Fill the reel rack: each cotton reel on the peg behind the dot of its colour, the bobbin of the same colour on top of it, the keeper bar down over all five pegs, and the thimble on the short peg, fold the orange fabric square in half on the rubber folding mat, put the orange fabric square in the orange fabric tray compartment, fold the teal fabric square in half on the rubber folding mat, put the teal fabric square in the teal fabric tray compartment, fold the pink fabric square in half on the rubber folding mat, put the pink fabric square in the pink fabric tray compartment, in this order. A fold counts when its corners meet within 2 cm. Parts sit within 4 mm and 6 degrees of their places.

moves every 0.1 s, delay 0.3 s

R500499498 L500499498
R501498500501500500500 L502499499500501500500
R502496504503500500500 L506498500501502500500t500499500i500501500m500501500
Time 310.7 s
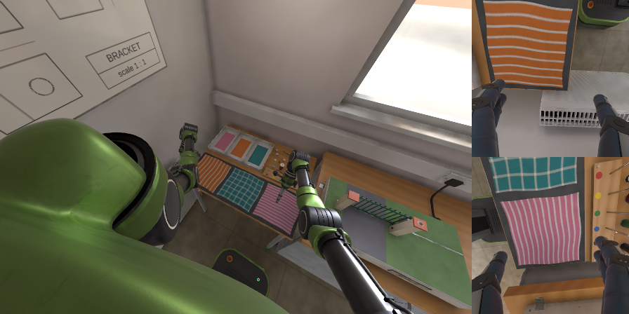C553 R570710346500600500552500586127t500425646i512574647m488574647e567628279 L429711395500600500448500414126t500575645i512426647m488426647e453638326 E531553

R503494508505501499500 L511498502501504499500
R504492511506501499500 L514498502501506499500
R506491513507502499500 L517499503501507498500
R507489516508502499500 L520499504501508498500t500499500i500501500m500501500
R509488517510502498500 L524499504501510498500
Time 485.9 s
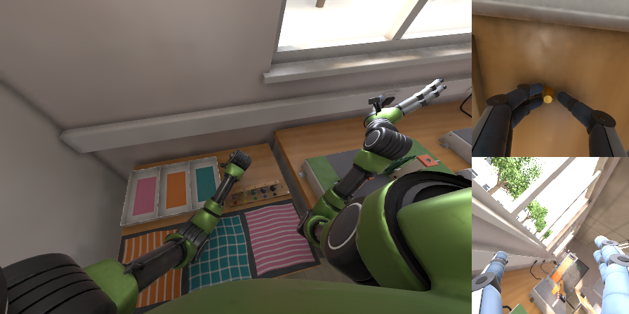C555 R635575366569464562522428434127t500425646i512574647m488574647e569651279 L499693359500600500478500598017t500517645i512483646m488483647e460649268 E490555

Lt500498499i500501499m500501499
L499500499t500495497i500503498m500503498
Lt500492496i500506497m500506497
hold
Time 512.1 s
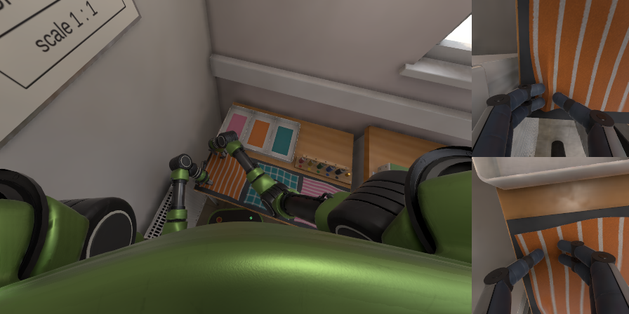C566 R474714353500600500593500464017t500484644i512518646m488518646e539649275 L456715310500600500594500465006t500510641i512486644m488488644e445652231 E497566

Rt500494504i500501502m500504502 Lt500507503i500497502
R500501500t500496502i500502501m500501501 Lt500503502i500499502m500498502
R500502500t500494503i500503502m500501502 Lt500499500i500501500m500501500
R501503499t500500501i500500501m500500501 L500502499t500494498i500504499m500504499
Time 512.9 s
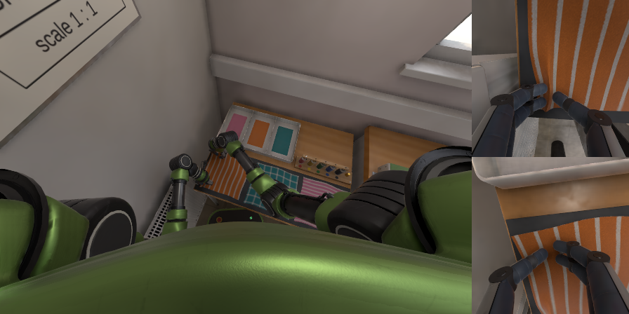C566 R474714353500600500593500464008t500488644i512512645m488514645e539649276 L456715310500600500594500465003t500509642i512488645m488489645e445652231 E497566

Rt500490504i500505502m500501502 L501502499t500497499
R500499499500500500500i500507503m500504503 L500500499t500498500
Ri500507503m500505503 Lt500497499
Ri500506502m500505503
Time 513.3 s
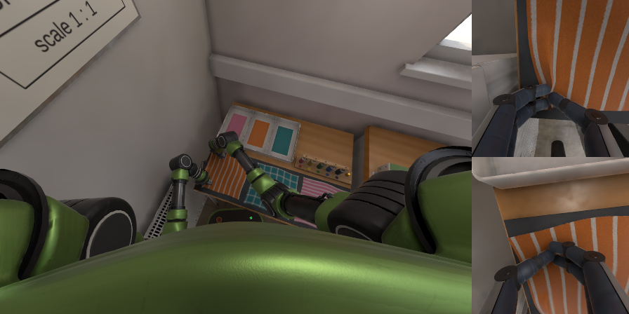C566 R474715353500600500593500464000t500496641i512507644m488509644e539649275 L456715310500600500594500465000t500505642i512491644m488492644e445652231 E497566

Rt500496502i500506502m500505503
Rt500496502i500505502
Rt500494502i500506502m500507502 Lt500495498i500505499m500505499
R502499498m500508502 Lt500488494i500511496m500511496
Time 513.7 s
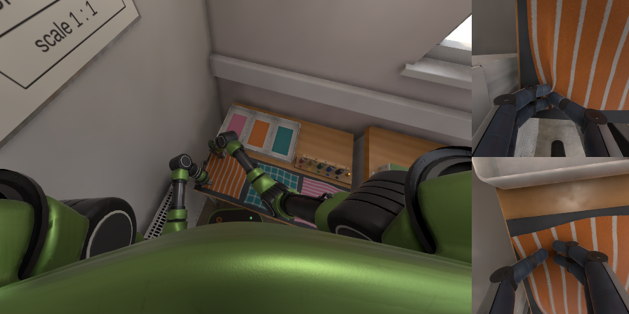C566 R474714352500600500593500464008t500487645i512513646m488511646e539649275 L456715310500600500594500465000t500505642i512492644m488492644e445652230 E497566

R501497498t500491501i500508501m500511501 Lt500485492i500513494m500513494
R496496498500498499500t500484500i500515500m500518500 Li500513494m500513494
R491496498500496498500t500494500i500505500m500508500 Lt500485492
R488497499499495498500t500493499i500507499m500507499
R489499499499495498500t500497499i500503499m500502499 Li500513494
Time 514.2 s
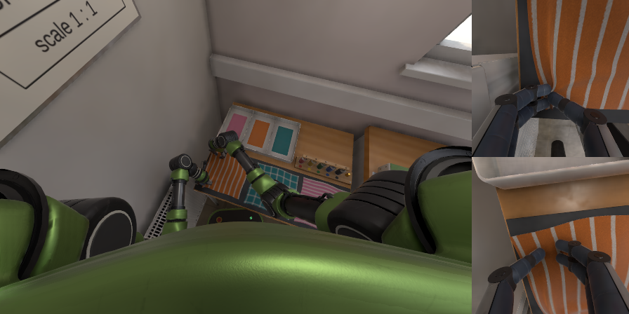C566 R474714352500600500594500465023t500480646i512519648m488519648e539649275 L456715310500600500594500465000t500504642i512493644m488494644e445652230 E497566

R493501499
R498503499t500499500
hold
hold
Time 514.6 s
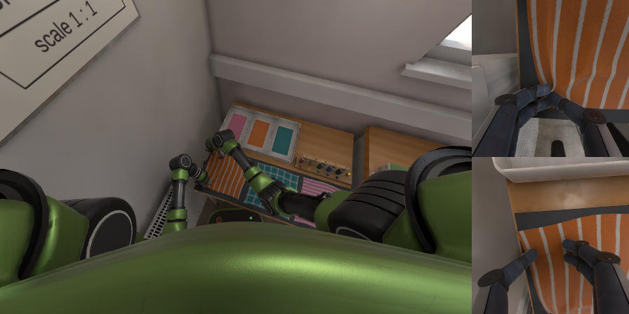C566 R471713352503600499595497470040t500471645i512527647m488528647e536648278 L456715310500600500594500465000t500504642i512493644m488494644e445652230 E497566

hold
R500500499
R500501499
R500503499t500501500
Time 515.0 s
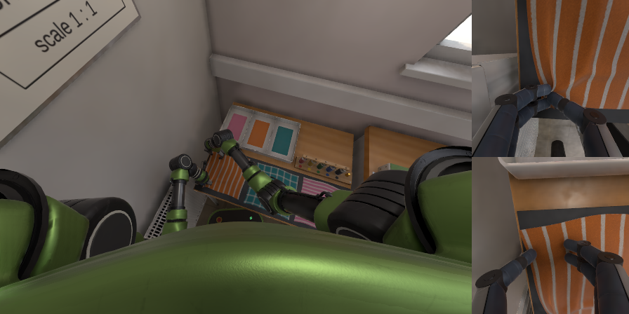C566 R470714352503600499596497471040t500471645i512528647m488528647e536648278 L456715310500600500594500465000t500504642i512493644m488494644e445652230 E497566

R501503499
hold
Rt500499500
hold
R502503499
Rt500499501
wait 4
R501503499500500500500t500498501
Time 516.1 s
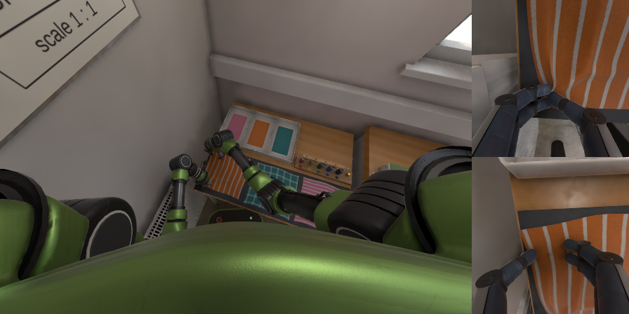C566 R470714352502600499596498471040t500472645i512528647m488528647e536648278 L456715310500600500594500465000t500504642i512493644m488494644e445652231 E497566

R502504499
hold
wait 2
R501503499t500497501
hold
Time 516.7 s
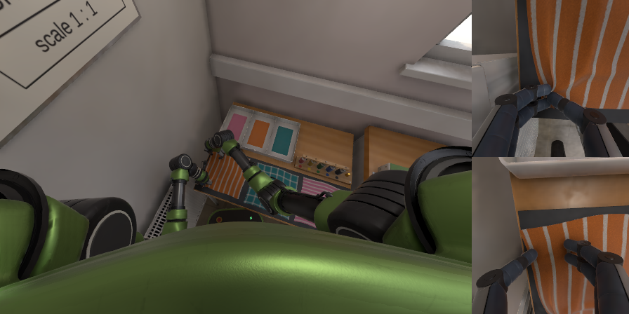C566 R470714352501600499596499471039t500472645i512528647m488528647e536648278 L456715310500600500594500465000t500504642i512493644m488494644e445652231 E497566

R501504499
hold
hold
Rt500496501
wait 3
R502503499500500500500
R502504499t500495501
hold
R501504499500500500500
hold
Rt500498501
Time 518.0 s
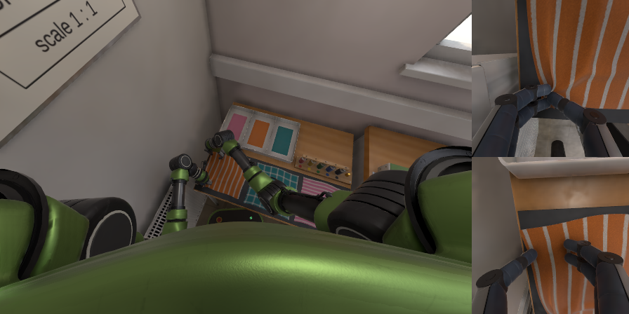C566 R470714352500600500596500471040t500472645i512528646m488528646e536648278 L456715310500600500594500465000t500504642i512493644m488494644e445652231 E497566

Rt500505499i500496499m500496499
Rt500510498i500492499m500492499
Rt500513496i500490498m500490498
Rt500515496i500489498m500489498
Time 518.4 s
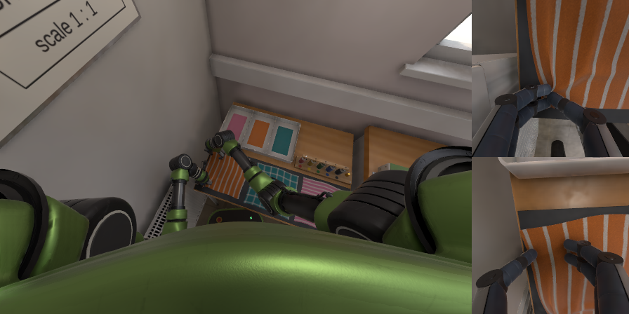C566 R470714352500600500596500471039t500472645i512528646m488528646e536648278 L456715310500600500594500465000t500504642i512493644m488494644e445652231 E497566

Rt500511497i500491498m500489498
R500503499t500504499m500492499
Rt500500501i500498500 L500500500
R499504499t500498502i500500501m500495500
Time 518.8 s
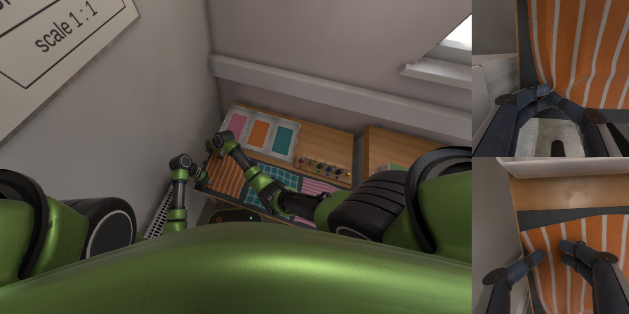C566 R470715352501600499596499471018t500485642i512518645m488522645e536648278 L456715310500600500594500465000t500504641i512493644m488494644e445652231 E497566

Rt500496503i500502502m500496501
R499503499t500493503i500505502m500499501
Rt500492503i500506502m500500502
Rt500492502i500506501m500500501
R500504499t500491502i500506501
Rt500491502i500505501m500499501
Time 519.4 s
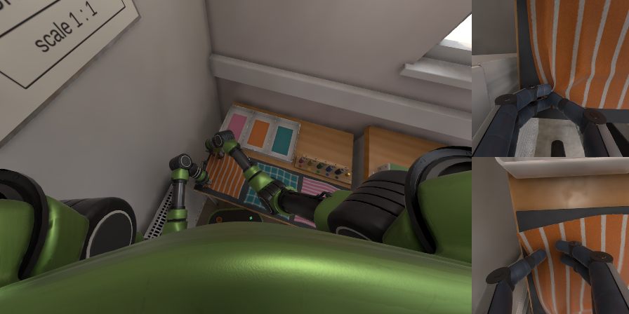C566 R470715352501600499596499471017t500485644i512516645m488521646e536648278 L456715310500600500594500465000t500504641i512493644m488494644e445652231 E497566

Rt500491502
Rt500491502i500504501
Ri500504502m500499501
Rt500492503
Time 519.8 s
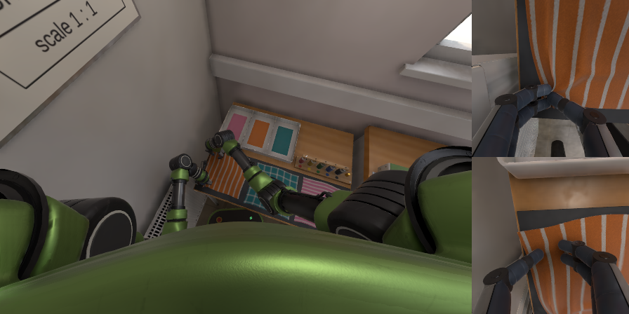C566 R470714352501600499596499471024t500481644i512520646m488522646e536648278 L456715310500600500594500465000t500504641i512493644m488494644e445652231 E497566

R500503499
R500502499500500499500t500493502
R502502499m500498500
R504502498
R506501498i500502500
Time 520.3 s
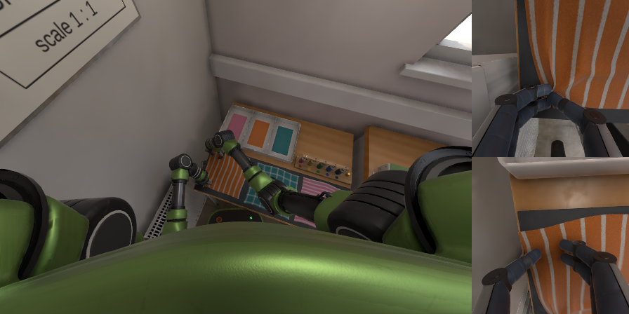C566 R470714352501600499596499471027t500478646i512522647m488522647e536648278 L456715310500600500594500465000t500504641i512493644m488494644e445652231 E497566

R507501498t500495501m500500499
R507502498i500499500
R508502499t500499501i500498500m500501500
R508502499t500502500i500498499
